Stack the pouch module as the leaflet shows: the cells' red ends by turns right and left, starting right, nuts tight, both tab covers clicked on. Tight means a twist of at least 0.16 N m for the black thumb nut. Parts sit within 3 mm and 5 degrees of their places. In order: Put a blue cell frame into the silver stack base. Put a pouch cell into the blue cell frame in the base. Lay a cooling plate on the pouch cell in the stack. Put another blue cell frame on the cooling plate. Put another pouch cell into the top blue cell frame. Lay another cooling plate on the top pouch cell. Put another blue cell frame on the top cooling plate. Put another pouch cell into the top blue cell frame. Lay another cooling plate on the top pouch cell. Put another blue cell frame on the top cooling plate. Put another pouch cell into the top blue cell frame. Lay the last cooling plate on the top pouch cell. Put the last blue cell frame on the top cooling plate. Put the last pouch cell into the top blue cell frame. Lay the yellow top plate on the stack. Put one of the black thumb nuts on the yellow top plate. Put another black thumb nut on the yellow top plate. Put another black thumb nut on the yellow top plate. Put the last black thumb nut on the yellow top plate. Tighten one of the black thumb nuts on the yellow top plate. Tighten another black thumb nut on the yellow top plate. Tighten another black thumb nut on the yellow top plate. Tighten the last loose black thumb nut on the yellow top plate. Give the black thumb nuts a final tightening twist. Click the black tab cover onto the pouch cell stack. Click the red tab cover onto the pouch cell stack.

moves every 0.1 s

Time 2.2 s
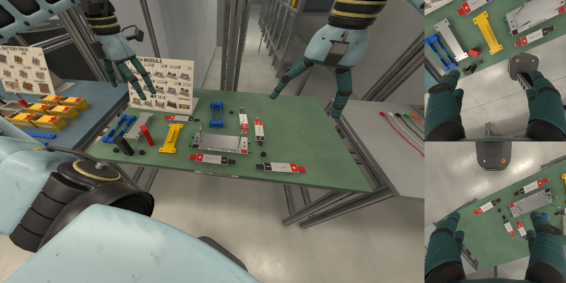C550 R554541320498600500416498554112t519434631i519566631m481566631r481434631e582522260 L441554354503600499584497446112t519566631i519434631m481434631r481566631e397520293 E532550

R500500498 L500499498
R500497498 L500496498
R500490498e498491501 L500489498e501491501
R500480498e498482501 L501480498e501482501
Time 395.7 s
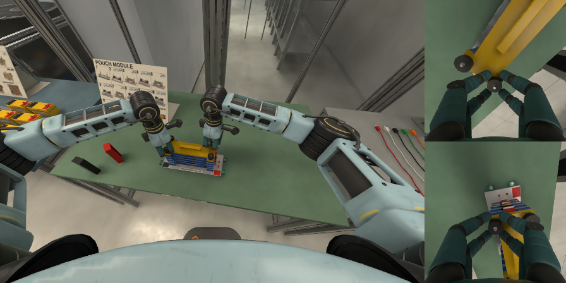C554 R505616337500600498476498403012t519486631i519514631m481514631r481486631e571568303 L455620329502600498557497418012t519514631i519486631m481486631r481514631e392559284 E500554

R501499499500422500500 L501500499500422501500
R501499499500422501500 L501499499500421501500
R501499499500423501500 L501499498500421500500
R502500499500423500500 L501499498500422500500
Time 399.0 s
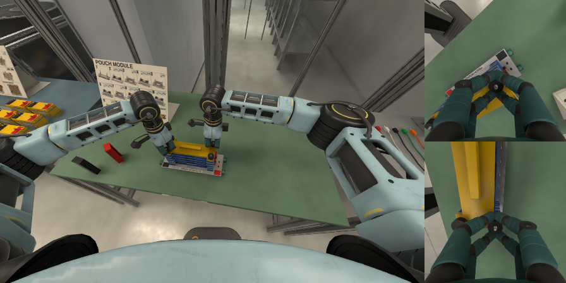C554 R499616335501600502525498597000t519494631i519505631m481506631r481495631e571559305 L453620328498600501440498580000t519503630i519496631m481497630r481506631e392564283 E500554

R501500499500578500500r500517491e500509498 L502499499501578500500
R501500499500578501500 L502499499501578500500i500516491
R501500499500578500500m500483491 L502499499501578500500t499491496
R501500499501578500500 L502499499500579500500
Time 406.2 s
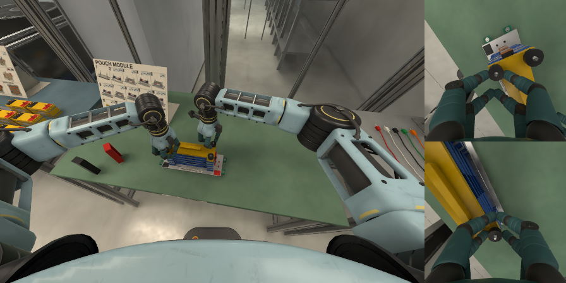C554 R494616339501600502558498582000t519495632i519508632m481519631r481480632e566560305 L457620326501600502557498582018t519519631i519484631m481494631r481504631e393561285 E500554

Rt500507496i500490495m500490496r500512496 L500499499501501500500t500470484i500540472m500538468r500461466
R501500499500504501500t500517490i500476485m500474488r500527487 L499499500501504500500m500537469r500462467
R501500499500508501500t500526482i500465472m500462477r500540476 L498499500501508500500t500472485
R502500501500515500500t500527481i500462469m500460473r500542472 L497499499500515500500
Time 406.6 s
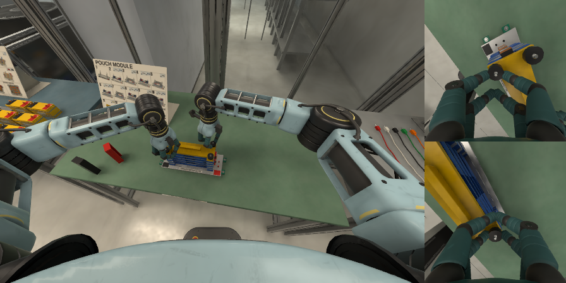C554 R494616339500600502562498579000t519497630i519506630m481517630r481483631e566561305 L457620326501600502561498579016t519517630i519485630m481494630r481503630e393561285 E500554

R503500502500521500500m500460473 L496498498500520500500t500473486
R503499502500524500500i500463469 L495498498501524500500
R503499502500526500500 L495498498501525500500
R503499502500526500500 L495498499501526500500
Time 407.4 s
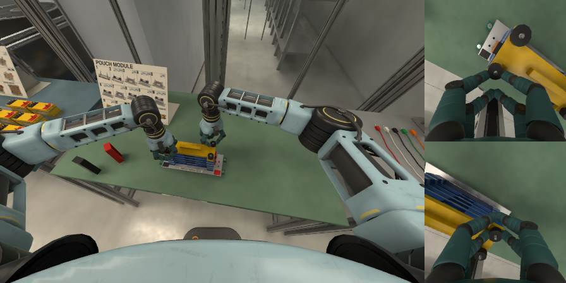C554 R497616343501600501594498533000t519497630i519506630m481517630r481484631e567562305 L456620325503600501594497535014t519516629i519485630m481494630r481503630e391560284 E500554

R505500500500526500500 L495498502501527501500
R505500500500526500500 L495498502501527500500
R505500499500527500500e502505499 L495498502501527500500
R505500499500527500500e502505499 L495498503501527500500
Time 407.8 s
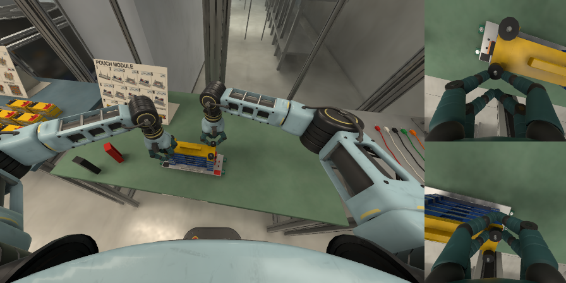C554 R499616344502600501600498504000t519497630i519506630m481517630r481484631e569562305 L454620325503600500600497506014t519516629i519485630m481494630r481503630e390560283 E500554

R505500499500526500500e502505499 L495498503501527500500t500475487i500540471
R505500498500526500500e502505499 L496498504501527500500i500539472
R505499498500526500500 L496498504501527500500
R505499498500527500500 L497498505501527500500
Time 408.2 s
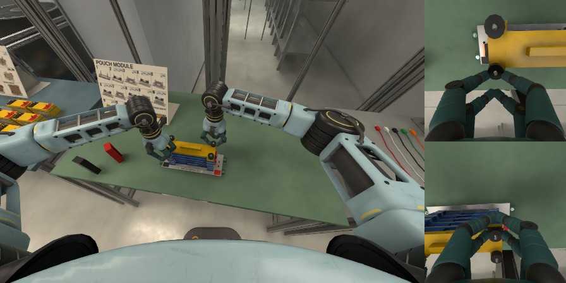C554 R502616344502600501597498475000t519497630i519506630m481517630r481484631e570564304 L453620324502600499597498476014t519516629i519485630m481494630r481503630e389559282 E500554

R505499498500527500500 L497498505501527500500
R505500498500527500500 L498498506501527500500
R505500498500526500500 L499498506501527499500
R505500497499527500500 L500498506500527499500
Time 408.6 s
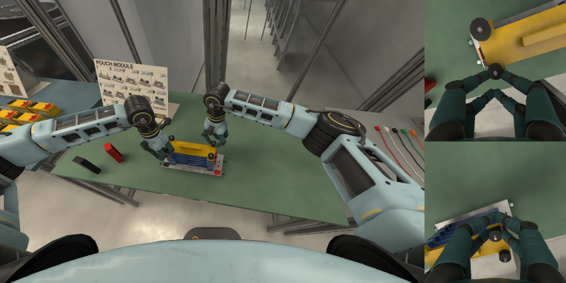C554 R504616344502600500585498448000t519497630i519506630m481517630r481484631e572565304 L452620325502600499586497449014t519516629i519485630m481494630r481503630e389559281 E500554

R500500500500493500500 L503500499500493500500
R499500501
hold
hold
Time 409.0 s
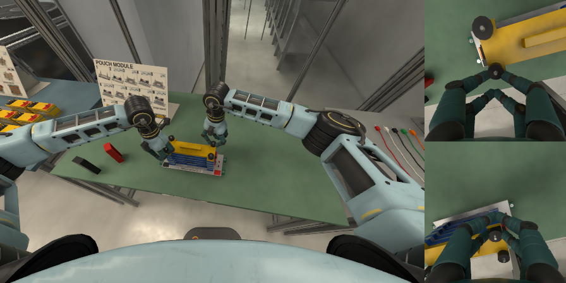C554 R503616344502600500590498456000t519497630i519506630m481517630r481484631e571565304 L452620324502600499590498457014t518516629i519485630m481494630r481503630e389559281 E500554

hold
hold
R502500499500504500500 L502499501t500486495i500525488m500523486r500476485
R502499498500512500500 Lt500499500i500502499m500502499r500498499
R503499497499519500500 L502498500t500502500i500498500m500498500r500502500
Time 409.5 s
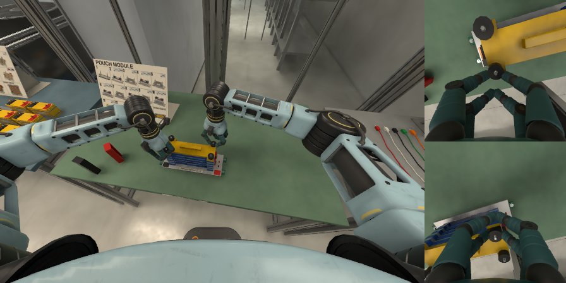C554 R503616344502600500588498452000t519497630i519506630m481517630r481484631e571565304 L452620325502600499591497458016t518517630i519485630m481493631r481504631e389559281 E500554

R503498497499523500500 L502498500t500503500i500496500m500496500r500504500
R504498496500525500500 Lt500509500i500492500m500487500r500513500
R504498496500526500500 L501498499t501512501i500490500m500485500r500518500
R504498495500526500500 Lt501508501i500493500
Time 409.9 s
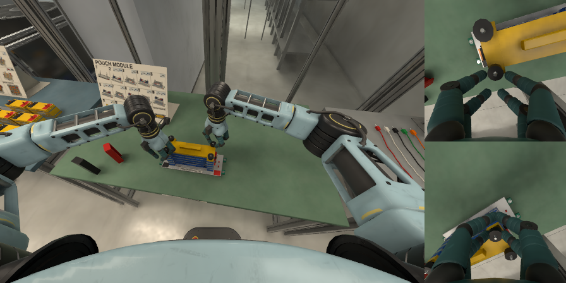C554 R505616342502600499572498431000t519497630i519506630m481517630r481484631e572565303 L452620324502600499591497458032t518525630i519477631m481483631r481515631e388559280 E500554

R503498495500526500500 Lt500500501i500499500m500493500
R503498495500524500500 Lt500496500
R502498496500519500500
R502498496500514500500 Lr500501500
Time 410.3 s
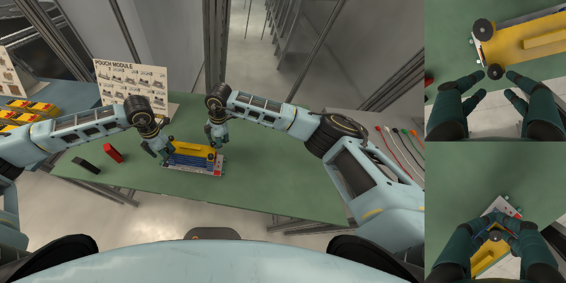C554 R507616341502600499552498414000t519497630i519506630m481517630r481484631e573566302 L452620324502600499591497458033t518525631i519475631m481476631r481524631e388559280 E500554

R501498497500511500500
R501498497500510500500
R501498497500510500500
R501498497500509501500
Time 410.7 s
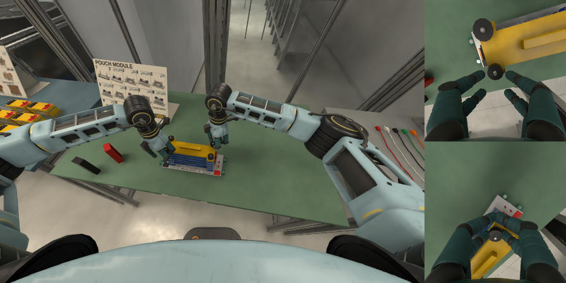C554 R507616340502600499542498409000t519497630i519506630m481517630r481484631e573567302 L452620324502600499591497458032t518524631i519476631m481476631r481524631e388559280 E500554

R501498497500509501500
R501498497500509501500
R501498497500510500500
R501498497500510500500
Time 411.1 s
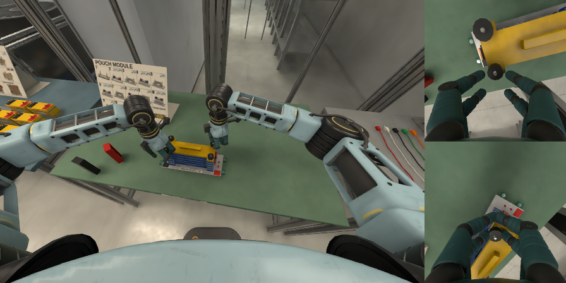C554 R508616340501600499533498406000t519497630i519506630m481517630r481484631e574567302 L452620324502600499591497458032t518524631i519476631m481476631r481524631e388559280 E500554

R501498497500509500500
R502498497500512500500
R502499496500517500500
R501499496500520500500
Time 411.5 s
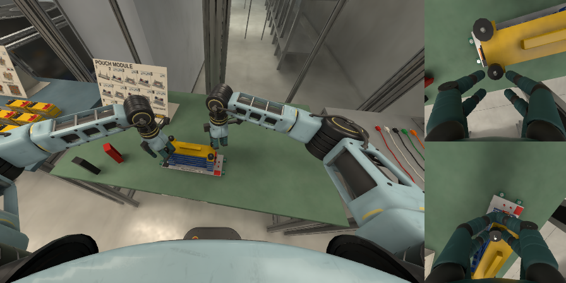C554 R508616339502600498521498402000t519497630i519506630m481517630r481484631e574567302 L452620324502600499591497458032t518524631i519476631m481476631r481524631e388559280 E500554

R501499496500517500500
R501499497500514501500 L501499499
R501499497500511501500
R501499497500510500500
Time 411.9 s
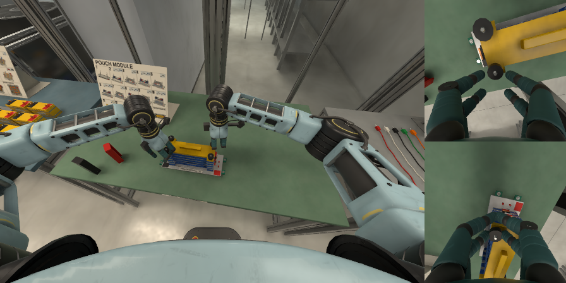C554 R508616338501600498504498400000t519497630i519506630m481517630r481484631e575568302 L452620324502600499591497458032t518524631i519476631m481476631r481524631e388559280 E500554

R501499497500510500500
R501499497500510500500
R501499497500509500500
R501499497500509500500
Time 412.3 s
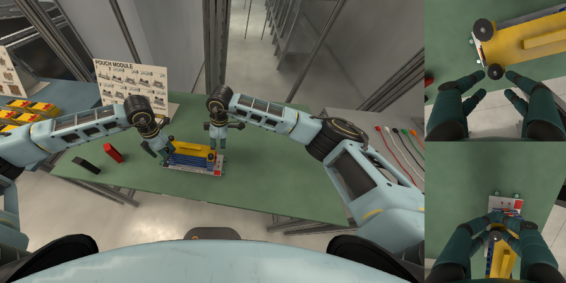C554 R509616337501600498494498400000t519497630i519506630m481517630r481483631e575569301 L452620324502600499591497458032t518524631i519476631m481476631r481524631e388559280 E500554

R501499497500509500500
R501499497500510500500
R501499497500510500500
R501498496500512500500
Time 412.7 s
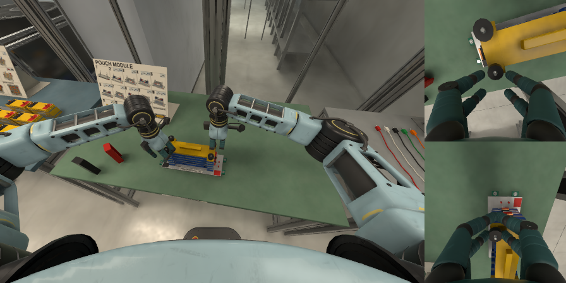C554 R509616336501600498484498401000t519497630i519506630m481517630r481483631e575569301 L452620324502600499591497458032t518524631i519476631m481476631r481524631e388559280 E500554

R500498496500517500500
R500498495500522501500
R499498494500525501500
R499498494500526500500
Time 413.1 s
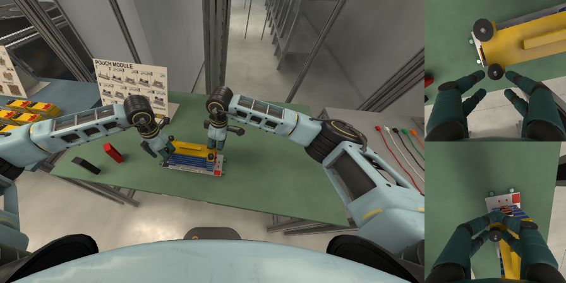C554 R509616335500600498464498407000t519497630i519506630m481517630r481483631e575570301 L452620324502600499591497458032t518524631i519476631m481476631r481524631e388559280 E500554

R498498494500527500500
R498498494500523500500
R499498495500516500500
hold
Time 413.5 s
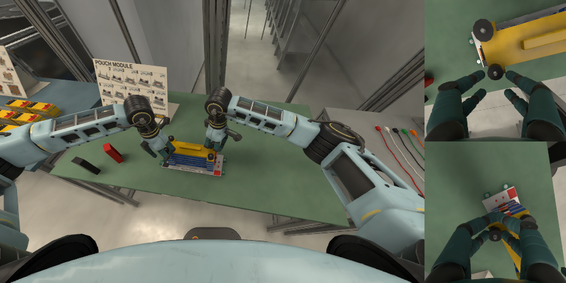C554 R508616333500600498442498418000t519497630i519506630m481517630r481483631e574571300 L452620324502600499591497458032t518524631i519476631m481476631r481524631e388559280 E500554

R501499498500499500500
hold
hold
hold
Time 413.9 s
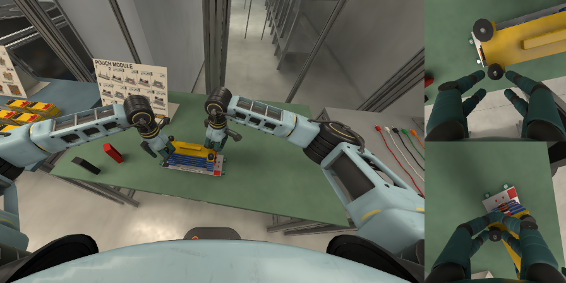C554 R508616333500600498444498417000t519497630i519506630m481517630r481483631e574571301 L452620324502600499591497458032t518524631i519476631m481476631r481524631e388559280 E500554

hold
L501491499500496500500
R501498498t500519487i500470477m500466480r500535479 L501484499500493500500
R501497498t500499497i500492493m500485494r500516493 L501484499500493500500
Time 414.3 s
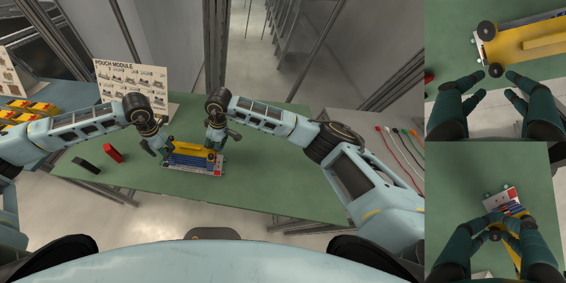C554 R508616333500600498444498417000t519497630i519506630m481517630r481483631e574571301 L452617324502600499592497462032t519524631i519476631m481476631r481524631e388558280 E500554

R501495498500500500500t500482501i500513500m500504500r500497499
R501489498500494500500t500480502i500518501m500508501r500493500
R501483498500484501500m500508501r500493500
R500483497500467501500t500492501r500494500
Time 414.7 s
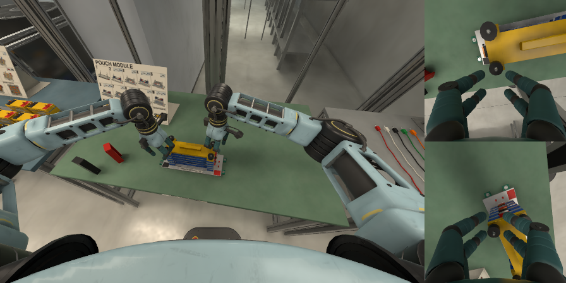C554 R508613333500600498452498412028t519477631i519522631m481524631r481476631e574570301 L452615325503600499593497464032t518524631i519476631m481476631r481524631e388558281 E500554

R500486496500450500500m500502500r500498500
R500491494500439500500
R500495493500434500500r500501500
R500497492500433500500
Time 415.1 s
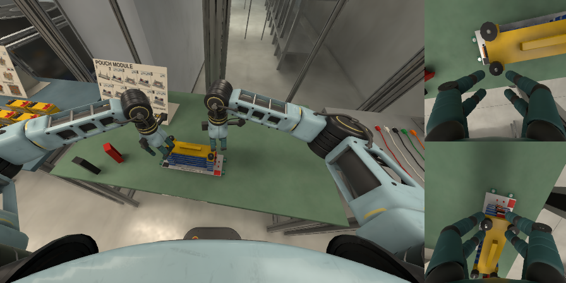C554 R507610333501600498517498402032t519475631i519524631m481525631r481475631e575566302 L452616325503600499593497464032t518524631i519476631m481476631r481524631e388558281 E500554

R500498492500432500500r500501500
R500498492500432500500
R500498493500432500500 L501498500500497500500
R500499493500432500500 L501495505500480500500
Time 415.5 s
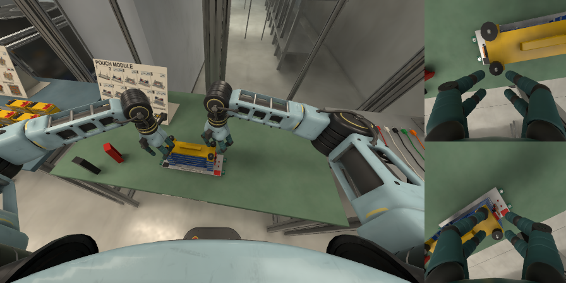C554 R505609332502600500581498441033t519475631i519524631m481525631r481475631e576564303 L452615325503600499594497466032t519524631i519476631m481476631r481524631e388558281 E500554

R500499493500432501500 L502491510500460500500
R500500492500432501500 L502492514500444500500
R500500492500432500500 L502494517500437501500
R500500492500432500500 L501497518500434501500
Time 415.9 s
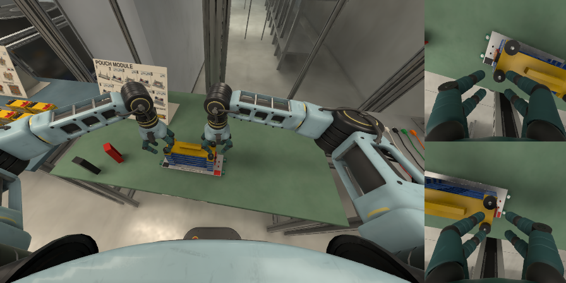C554 R502610329502600501599498514033t519475631i519524631m481525631r481475631e577562303 L452613330503600500597497526032t519524631i519476631m481476631r481524631e390558283 E500554

R500500492500432500500 L501498518500434501500
R500499492500432500500 L501499518501434500500
R500499493500432500500 L501499518501434500500e508501508
R500499493500432500500 L501500518501433500500e509500509
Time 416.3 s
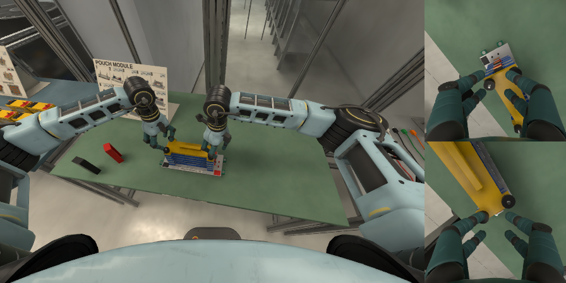C554 R501610325501600502561498579033t519475631i519524631m481525631r481475631e577560303 L451613336502600502553498585032t519524631i519476631m481476631r481524631e393559285 E500554

R499501492499432500500 L501500518500434501500
R500505493499433500500 L501506516500436501500
R500510493499436500500 L501511514500441500500
R501515496500450500500 L500517509501456500500
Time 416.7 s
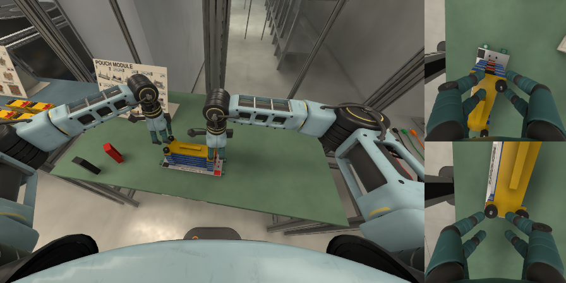C554 R501612321499600501491499600033t519475631i519524631m481525631r481475631e577559303 L450615341500600502485498599032t519524631i519476631m481476631r481524631e395560288 E500554

R500517497500466500500t500506500i500496501m500495500r500505500 L499518504501473500500t500496500i500504500m500505500r500495500
R500514498500482500500 L499514501501487500500
Rt500506500i500496500m500495500r500505500 Lr500495500
R501504499t500506500i500494500m500495500r500505500 L500503499t500496500i500504500m500505500r500495500
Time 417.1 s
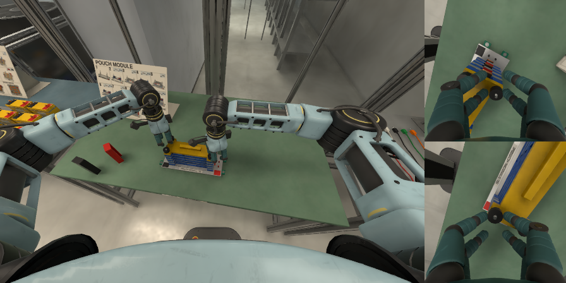C554 R502616320499600501469499595023t519481631i519520631m481520631r481480631e577560303 L450620341500600502469498595025t519520630i519479630m481480631r481520631e396562288 E500554

Rt500501500i500494500m500495500r500505500 Lt500496501i500504501m500504500r500501500
Ri500499500m500495500r500505500 Lm500504500r500501500
Rm500495500r500505500 L501500499t500496500i500504500m500499500
Rm500495500r500505500 Lt500495500i500505500m500499500
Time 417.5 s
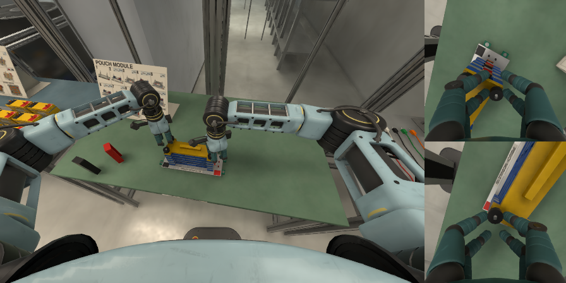C554 R502616320499600501469499595022t519481632i519519632m481514631r481486631e577560303 L450620342500600502469498595016t518516631i519484631m481482631r481521631e396562288 E500554

Rm500495500r500505500 Lt500494500i500505500
Rm500495500r500505500 Lt500495500i500505500
Rm500495500r500505500 Lt500495500i500505500
Rm500495500r500505500 Lt500495500i500505500
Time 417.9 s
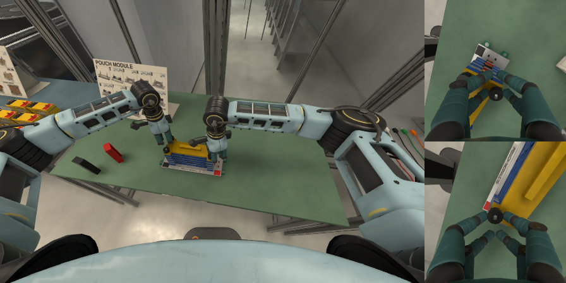C554 R502616320499600501469499595022t519481632i519519631m481508631r481492631e577560303 L450620342500600502469498595003t518509631i519489631m481481631r481521631e396562288 E500554

Rm500495500r500505500 Lt500495500i500505500
Rt500509497i500488496m500490495r500510495 Lt500496500i500505500
Rt500520491i500471486m500476484r500524484 Lt500497499i500504499m500505499r500495499
R501499499500502500500t500529485i500459474m500464471r500536471 L501499500500502501500t500498500i500502500m500501500r500498500
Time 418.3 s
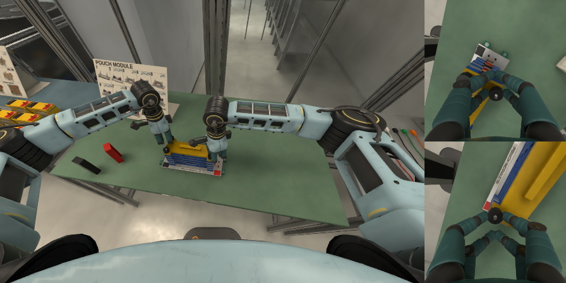C554 R502616320499600501469499595018t519483631i519517631m481505630r481495630e577560303 L450620342500600502469498595000t518506631i519492632m481482631r481520631e396562288 E500554

R500499498501506500500t500529484i500459472m500464470r500536470 L502499501500506501500i500504500m500502500r500499500
R500499497501512501500i500459472m500464470r500536470 L502499502500512501500t500488494i500518491m500517494r500483494
R501499496500518501500 L502499502500518501500t500478486i500532478m500532482r500467483
R501499495500523501500 L501499503500523500500t500472479i500540465m500541471r500458472
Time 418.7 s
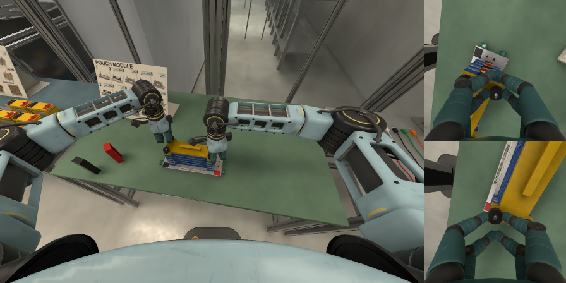C554 R501616320499600502483498599017t519484630i519517631m481505630r481495630e578561303 L450620343499600502483498598000t518504631i519494631m481484631r481518631e397562289 E500554

R500499495500525500500 L501499503500525500500t500473480i500539466
R500499495500526500500 L501499504500526500500t500474481m500540472r500459473
R500499494500526500500 L501499504501526500500r500460473
R500499495500526500500 L502499504501526500500
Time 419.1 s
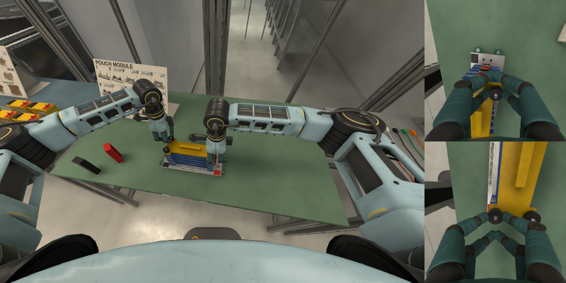C554 R501616319500600502512498599017t519484630i519517631m481505630r481495630e578562303 L450620344499600502511498599000t518503630i519494631m481484631r481518630e398562289 E500554

R499499495500527500500 L502498504500526500500
R499499495500527500500 L502498504500527500500
R498499495500526501500 L503499504500527500500
R498499495500526501500 L503499503501527500500
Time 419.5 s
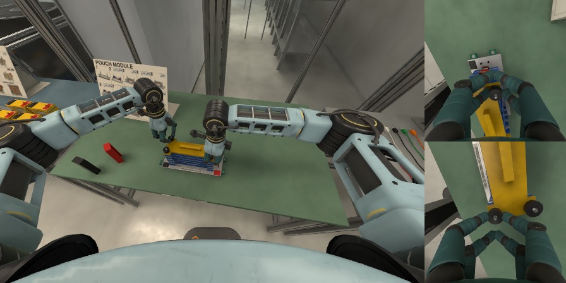C554 R500616319500600502541498591017t519484630i519517631m481505630r481495630e578563303 L450620346500600502540498591000t518503630i519494631m481484631r481518630e399561290 E500554

R498499495500526500500 L503499503501526499500
R498499495500526500500 L504499503500526499500
R497499495500526500500 L504499503500526500500
R497499496500526501500 L505499503500526500500
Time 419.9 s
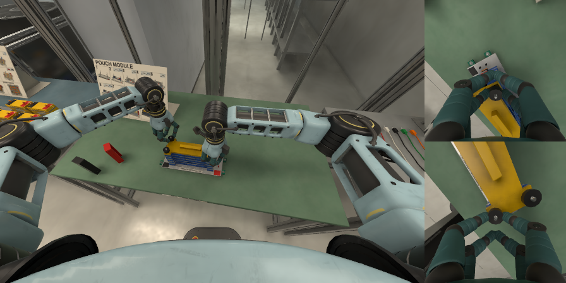C554 R499616318501600502566498575017t519484630i519517631m481505630r481495630e577564302 L451620348501600502565498576000t518503630i519494631m481484631r481518630e399561291 E500554

R497499496500526501500 L505498502500526500500
R497499496500526500500 L505498502500526499500m500540472
R497499496500526500500 L505499501501526499500
R497499496500526500500 L505499501501527499500
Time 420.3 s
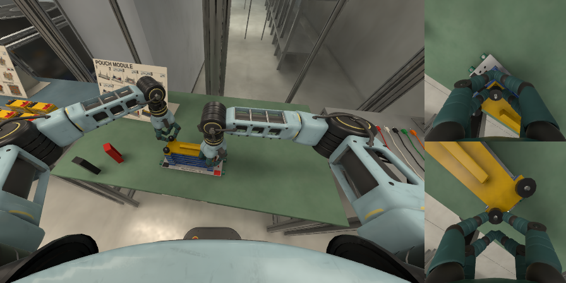C554 R499616318502600501585498553017t519484630i519517631m481505630r481495630e577565302 L453620349502600502584498554000t518503630i519494631m481484631r481518630e401561292 E500554

R496499497500526500500 L505499500501527500500
R496499497500526500500e495508499 L505499501500526500500
R496499497501526500500 L506499501500526500500
R497499497501526501500 L506499500500526500500
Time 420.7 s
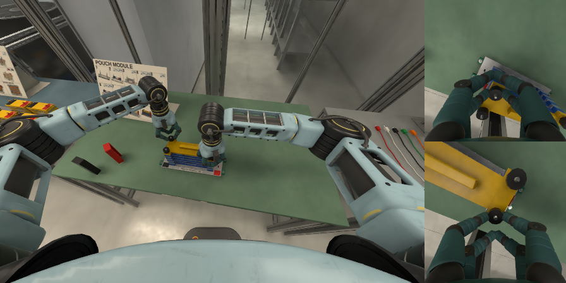C554 R498617318502600501597497526017t519484630i519517631m481505630r481495630e575567302 L455620349502600501596498526000t518503630i519494631m481484631r481518630e401561292 E500554

R497499498500526501500 L506499500500526500500
R497499498500526501500 L506499499500526500500
R497499498500526500500 L506499499500526500500
R497499498500526500500 L506499498500526500500
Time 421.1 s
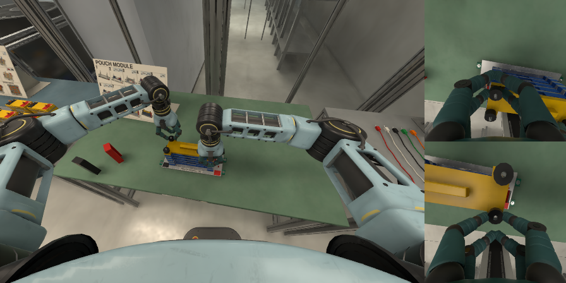C554 R497617319502600500600498496017t519484630i519517631m481505630r481495630e574568302 L457620349502600500600498497000t518503630i519494631m481484631r481518630e403560293 E500554

R497499498500526500500 L507499498500526500500
R498499499500526500500 L507499497500526500500
R498500500501526500500 L507499497500526500500
R498500500501526500500 L506498496500526499500
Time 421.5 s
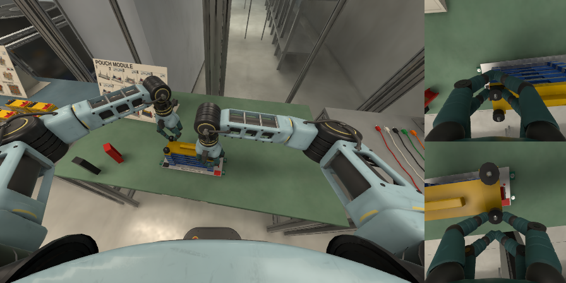C554 R497617319502600500595498467017t519484630i519517631m481505630r481495630e573570301 L459620349502600500595498468000t518503630i519494631m481484631r481518630e404560294 E500554

R498499500501526500500 L506498496500526499500
R498499500500526500500 L506498496500526500500
R498499500500526500500 L506498495500526500500
R498499501500527500500t500527486i500458471 L506498495500526500500
